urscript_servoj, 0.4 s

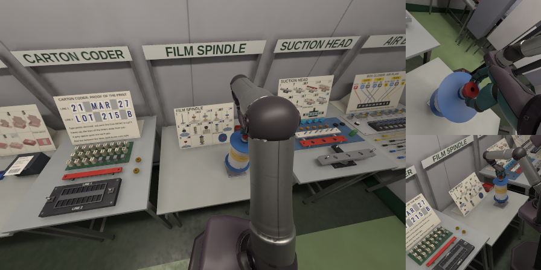R joints -24 36 -15 71 -7 108 154, 496 63 338, 0 0 -100, -82 -57 0, 37, tips 15 21 124, 24 74 125, 7 72 125, -10 43 56, -22 42 51. Torso joints 662. Base. Head 13 48. Camera 19 173 825, 65 15 -74, 22 -98 0
servoj([-0.4233, 0.6238, -0.2633, 1.2415, -0.1187, 1.8821, 2.6908])
rq_move(156)
set_thumb([0.015, 0.021, 0.124])
set_index([0.024, 0.074, 0.125])
set_middle([0.007, 0.072, 0.125])
set_ring([-0.010, 0.043, 0.056])
set_little([-0.022, 0.042, 0.051])
set_torso([0.662])
set_base([0.000, 0.000, 0.0000])
set_head([0.2238, 0.8377])

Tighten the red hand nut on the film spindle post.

servoj([-0.4279, 0.6185, -0.2571, 1.2483, -0.1437, 1.8723, 2.6561])
rq_move(144)
set_thumb([0.015, 0.017, 0.124])
set_index([0.024, 0.077, 0.126])
set_middle([0.007, 0.076, 0.125])
set_little([-0.021, 0.042, 0.051])
set_base([0.000, 0.000, -0.0003])
set_head([0.2221, 0.8384])
